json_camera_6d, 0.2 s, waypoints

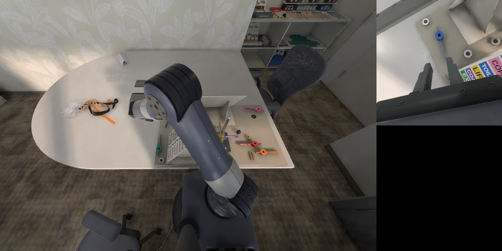R -189 -65 766, 13 1 99, 98 15 -14, 30. Base. Head 0 56. Camera 818, 0 -56 -83
{"arm": {"position": [-0.189, -0.065, 0.766], "rotation": [0.155, -0.988, -0.007, 0.979, 0.154, -0.135], "gripper": 0.030}, "base": [0.000, 0.000, 0.000], "head": [-0.002, 0.979]}

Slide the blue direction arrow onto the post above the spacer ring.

{"arm": {"position": [-0.186, -0.067, 0.810], "rotation": [0.182, -0.983, 0.030, 0.976, 0.177, -0.130], "gripper": 0.030}, "base": [0.000, 0.000, 0.000], "head": [-0.001, 0.979]}
